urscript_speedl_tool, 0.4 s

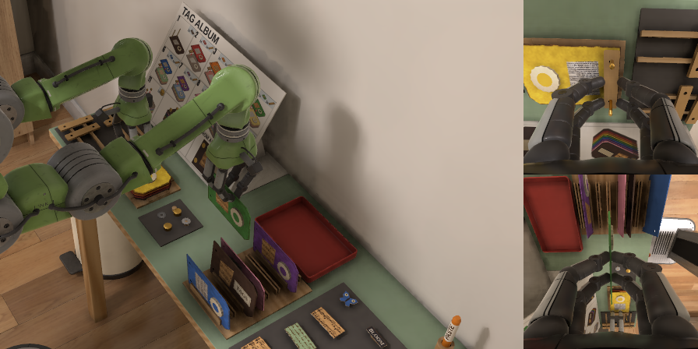R 16 1042 1028, 0 100 0, -81 0 -59, 0, tips 19 -6 146, 18 6 146, -18 6 146, -18 -6 146. L -215 1199 1311, -3 100 -3, -59 1 81, 16, tips 18 16 146, 18 -16 146, -18 -16 146, -18 16 146. Base. Camera 1239, 5 70 72, 100 -8 0

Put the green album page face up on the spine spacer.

speedl(in_tool([0.000, 0.000, 0.000, 0.00, 0.00, 0.00]), a=5) # right
rq_move(255) # right
set_thumb([0.000, 0.000, 0.000]) # right
set_index([0.000, 0.000, 0.000]) # right
set_middle([0.000, 0.000, 0.000]) # right
set_ring([0.000, 0.000, 0.000]) # right
speedl(in_tool([0.000, 0.000, 0.000, 0.00, 0.00, 0.00]), a=5) # left
rq_move(209) # left
set_thumb([0.000, 0.015, 0.002]) # left
set_index([0.000, -0.017, 0.003]) # left
set_middle([0.000, -0.017, 0.002]) # left
set_ring([0.000, 0.018, 0.003]) # left
set_base([0.000, 0.000, 0.000])
